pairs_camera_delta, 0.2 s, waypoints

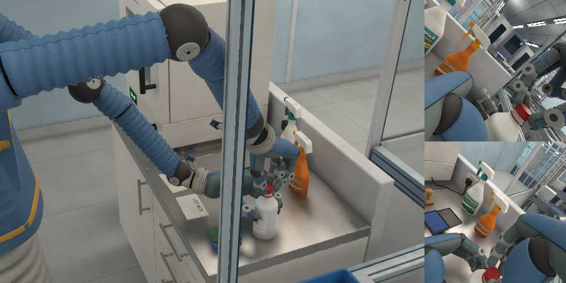R 168 131 1646, -2 86 51, 71 -35 61, 22, tips 27 51 197, 42 100 199, 11 97 198, -18 69 90. L 167 209 1703, 58 59 -56, -80 29 -52, 63, tips 26 -27 198, 37 -116 200, 7 -116 199, -22 -115 194. Camera 1143, 2 -86 -51

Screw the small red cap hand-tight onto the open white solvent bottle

R: position x=+1 y=+0 z=+0 rotation rx=+0.1 ry=+0.0 rz=-0.1 grip=-15 thumb thumb_x=+2 thumb_y=+21 thumb_z=-6 index index_x=-2 index_y=-12 index_z=-4 middle middle_x=+0 middle_y=-7 middle_z=-3 ring ring_x=+0 ring_y=+0 ring_z=+0 | L: position x=+0 y=+0 z=+0 grip=-15 thumb thumb_x=+0 thumb_y=-31 thumb_z=-6 index index_x=+0 index_y=+18 index_z=-3 middle middle_x=+0 middle_y=+10 middle_z=-2 ring ring_x=+0 ring_y=+5 ring_z=-1
